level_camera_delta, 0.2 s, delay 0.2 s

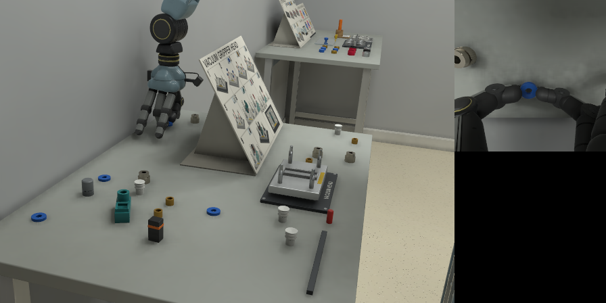R -152 471 1453, 0 100 0, -33 0 -94, 19, tips 0 -24 158, 30 120 161, 0 18 160, -30 120 161. Base. Camera 488, 2 35 93, 100 -5 0

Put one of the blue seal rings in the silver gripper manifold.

R509433473500504500485t500507497i500491506m500489495r500491506 B500500500
